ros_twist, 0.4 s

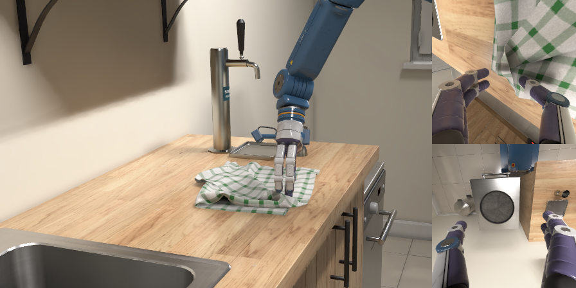R 532 -234 1334, 0 0 -100, 0 100 0, 126, tips 0 -75 146, 12 74 147, -12 74 147. L 444 557 948, -9 53 -84, 15 -83 -54, 50, tips 0 34 145, 12 -33 146, -12 -33 146. Camera 76 1709 1340, 40 -88 -23, -91 -41 -4

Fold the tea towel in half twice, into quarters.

right_twist: {linear: {x: 0.000, y: 0.000, z: 0.000}, angular: {x: 0.00, y: 0.00, z: 0.00}}
right_gripper: {position: 0.126}
right_thumb: {thumb_x: 0.000, thumb_y: 0.000, thumb_z: 0.000}
right_index: {index_x: 0.000, index_y: 0.000, index_z: 0.000}
right_middle: {middle_x: 0.000, middle_y: 0.000, middle_z: 0.000}
left_twist: {linear: {x: -0.002, y: 0.021, z: 0.001}, angular: {x: 0.00, y: 0.00, z: 0.00}}
left_gripper: {position: 0.050}
left_thumb: {thumb_x: 0.000, thumb_y: 0.000, thumb_z: 0.000}
left_index: {index_x: 0.000, index_y: 0.000, index_z: 0.000}
left_middle: {middle_x: 0.000, middle_y: 0.000, middle_z: 0.000}
